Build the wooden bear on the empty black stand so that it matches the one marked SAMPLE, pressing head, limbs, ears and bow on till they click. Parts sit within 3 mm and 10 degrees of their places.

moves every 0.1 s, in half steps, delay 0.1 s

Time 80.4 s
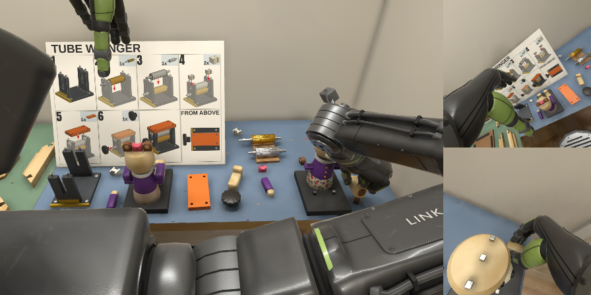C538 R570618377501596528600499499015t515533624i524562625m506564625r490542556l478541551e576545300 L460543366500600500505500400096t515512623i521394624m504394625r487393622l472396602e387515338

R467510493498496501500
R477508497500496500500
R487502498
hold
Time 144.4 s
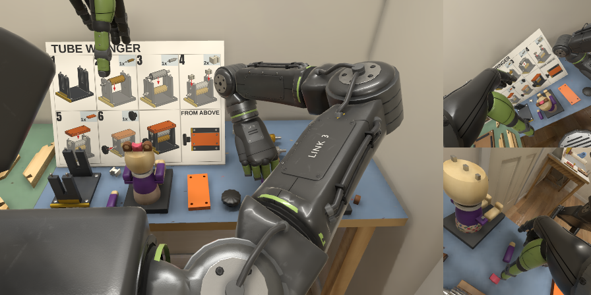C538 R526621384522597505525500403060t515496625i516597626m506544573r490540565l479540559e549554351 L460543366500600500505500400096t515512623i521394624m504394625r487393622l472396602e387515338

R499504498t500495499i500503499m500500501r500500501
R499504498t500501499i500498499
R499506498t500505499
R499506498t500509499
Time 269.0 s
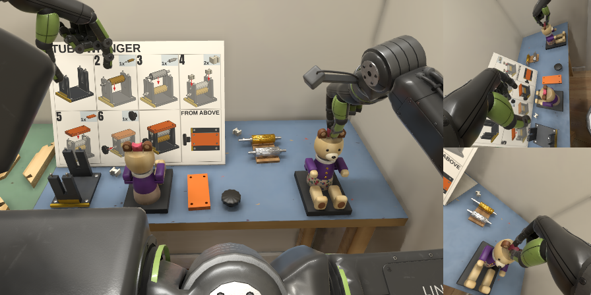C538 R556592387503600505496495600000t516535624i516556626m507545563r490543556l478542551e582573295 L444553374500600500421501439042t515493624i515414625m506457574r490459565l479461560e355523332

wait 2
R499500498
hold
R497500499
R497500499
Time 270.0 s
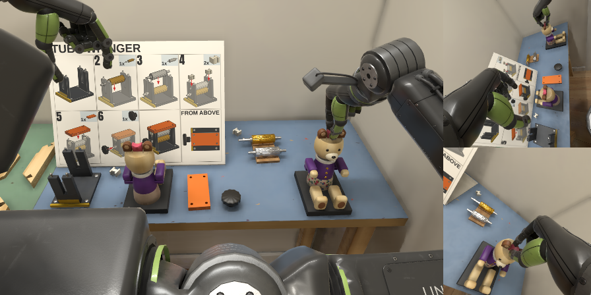C538 R556593387503600505496495600000t516535624i516556626m507545563r490543556l478542551e582573295 L444553374500600500421501439042t515493624i515414625m506457574r490459565l479461560e355523332

R498502497
R499502498
R499504498
hold
R497506499
hold
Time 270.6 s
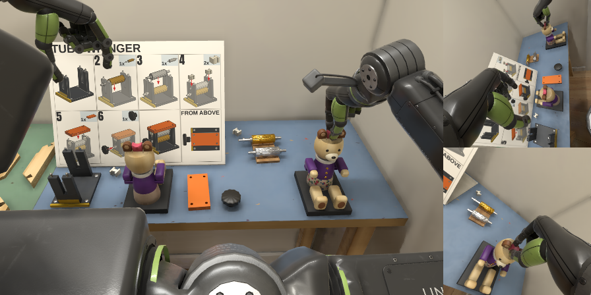C538 R556593387503600506496494600000t515535624i516556626m507545563r490543556l478542551e582573295 L444553374500600500421501439042t515493624i515414625m506457574r490459565l479461560e355523332

R498498501500500500500
hold
hold
hold
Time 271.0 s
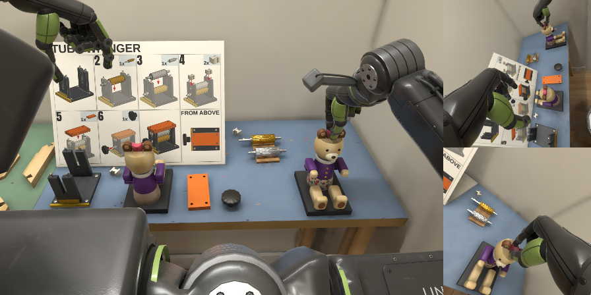C538 R556593387503600506496494600000t516535624i516556626m507545563r490543556l478542551e582573295 L444553374500600500421501439042t515493624i515414625m506457574r490459565l479461560e355523332

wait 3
R499498498
hold
R497496499
hold
R497494499
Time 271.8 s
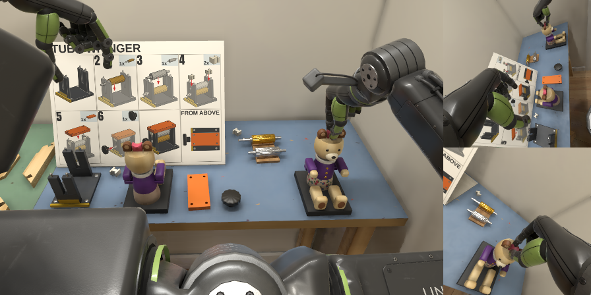C538 R556593387503600506496495600000t516535624i516556626m507545563r490543556l478542551e582573295 L444553374500600500421501439042t515493624i515414625m506457574r490459565l479461560e355523332

hold
R497494499
hold
Rt501514495
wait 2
R497496499
R497498499
R499500498
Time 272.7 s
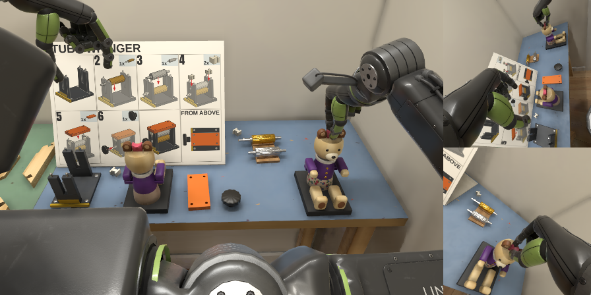C538 R556593387503600506496494600000t515535624i516556626m507545563r490543556l478542551e582573295 L444553374500600500421501439042t515493624i515414625m506457574r490459565l479461560e355523332

Rt501511496i502489496
R499500498t501504499i501496499
Rt500499500i500501500
Rt500497500i499503500
Rt500495500i499505500
Rt500493500i499508499m500499505r500498504l500499501
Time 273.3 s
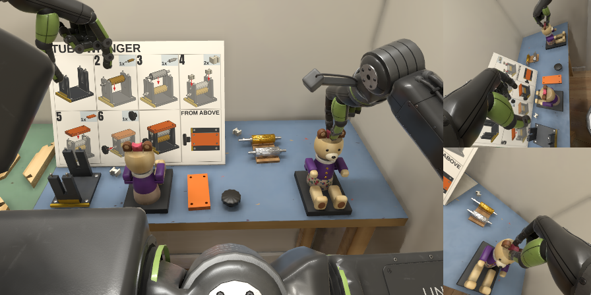C538 R556593387503600506496494600003t515534624i516558626m507545563r490543556l478542551e582573295 L444553374500600500421501439042t515493624i515414625m506457574r490459565l479461560e355523332

Rt500496500m500499504r500499503l501498505
Ri500504499m500499508r500498507l500499504
Ri500501500r500499504l500499503
Ri500499500m499501504l500500502
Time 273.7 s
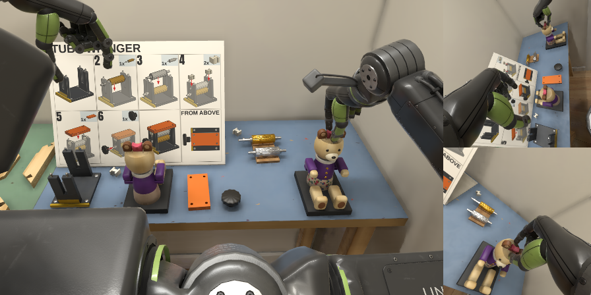C538 R556593387503600506496494600011t515529624i515565625m507544568r490541560l479540555e582573295 L444553374500600500421501439042t515493624i515414625m506457574r490459565l479461560e355523332

Rt500501500m499500502r500500502
Rm500500502r500500502l500500502
Rm500500502r500500502
Rm500500502r500500502l500500502
Rr500500502
Rl501500501
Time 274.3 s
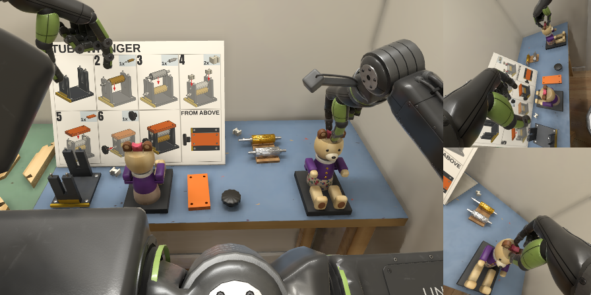C538 R556593387503600506496494600010t515529624i515564625m506543574r490540565l478540558e582573295 L444553374500600500421501439042t515493624i515414625m506457574r490459565l479461560e355523332

R497492499
R497486499l501499501
R497480499
R499478498t500499500i500501500
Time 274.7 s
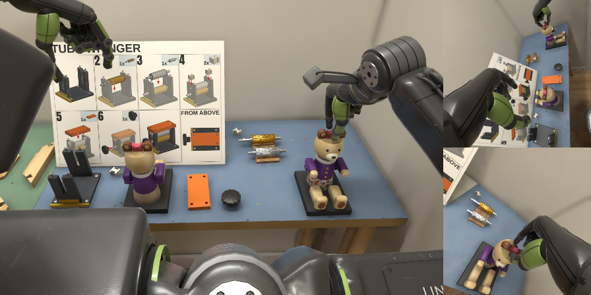C538 R556591387503600506496494600010t515529624i515564625m506543574r490540566l479539559e582573295 L444553374500600500421501439042t515493624i515414625m506457574r490459565l479461560e355523332

R499476498
R497476499
R498476501t500499500
R500478500t500495500i500505500
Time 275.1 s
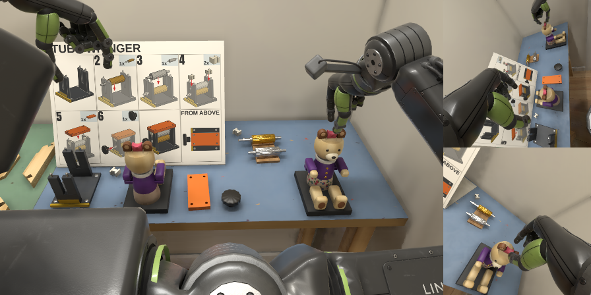C538 R556587387503600506496494600011t515528624i515565625m506543574r490540566l479539560e582572297 L444553374500600500421501439042t515493624i515414625m506457574r490459565l479461560e355523332

R500478496
R501478493t500494500i499506500
R503480489t500494500i499506500
R504480486t500494500i499506500
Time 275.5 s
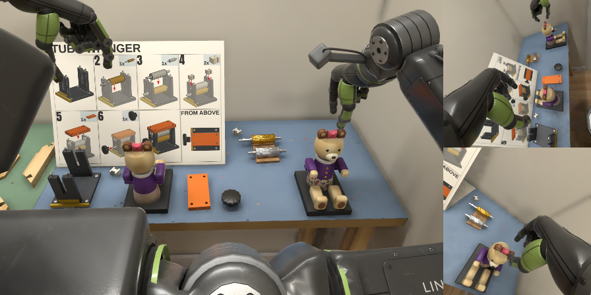C538 R556583386503600506496494600019t515523624i515571625m506543574r490540566l479539560e582570298 L444553374500600500421501439042t515493624i515414625m506457574r490459565l479461560e355523332

R505480484t500492500i500508500
R505480481t500495500i500505500
R505484481t500492500i500508500
R506488483t500495500i500504500
